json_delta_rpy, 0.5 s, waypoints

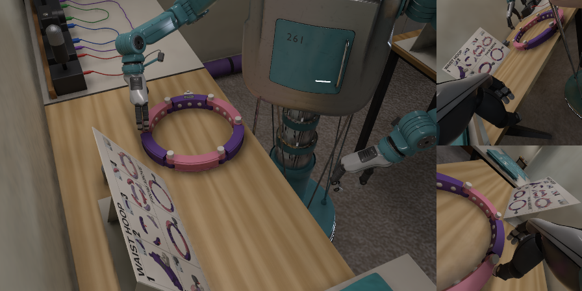R 265 -449 95, -1 -3 -100, 89 47 -2, 64, tips 15 8 124, 21 87 125, 4 87 126. L 350 175 118, 0 0 -100, -37 93 0, 32, tips 15 -23 124, 22 -70 126, 4 -71 126. Base. Camera 1074 71 897, -67 -23 -70, -33 94 0

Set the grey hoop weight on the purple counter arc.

{"right": {"position": {"x": 166.5, "y": -17.9, "z": -5.5}, "rotation": {"roll": 1.2, "pitch": -0.1, "yaw": 20.3}, "grip": 0.75, "thumb": {"thumb_x": 0.1, "thumb_y": -4.4, "thumb_z": -0.1}, "index": {"index_x": 0.0, "index_y": 3.6, "index_z": -0.2}, "middle": {"middle_x": 0.6, "middle_y": 3.6, "middle_z": -0.1}}, "left": {"position": {"x": 0.2, "y": -0.1, "z": -0.1}, "thumb": {"thumb_x": 0.1, "thumb_y": 0.6, "thumb_z": 0.0}, "middle": {"middle_x": -0.5, "middle_y": 0.8, "middle_z": -0.1}}}
